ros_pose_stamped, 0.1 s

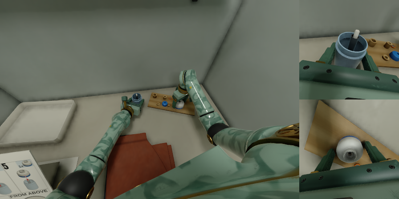R 452 -377 31, 0 1 -100, -16 99 1, 80. L 578 -140 41, 70 -65 -30, -68 -74 0, 63. Base. Camera 126 -30 600, 58 -25 -77, -39 -92 0
right_pose: {position: {x: 0.4516, y: -0.3773, z: 0.0311}, orientation: {x: 0.080, y: -0.997, z: -0.003, w: 0.001}}
right_gripper: {position: 0.0800}
left_pose: {position: {x: 0.5784, y: -0.1401, z: 0.0414}, orientation: {x: 0.750, y: -0.292, z: 0.553, w: 0.215}}
left_gripper: {position: 0.0628}
base: {forward: 0.0000, left: 0.0000, turn_left: 0.000}

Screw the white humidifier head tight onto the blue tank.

right_pose: {position: {x: 0.4516, y: -0.3769, z: 0.0271}, orientation: {x: 0.080, y: -0.997, z: -0.001, w: 0.000}}
left_pose: {position: {x: 0.5787, y: -0.1404, z: 0.0411}, orientation: {x: 0.750, y: -0.292, z: 0.553, w: 0.215}}
left_gripper: {position: 0.0528}
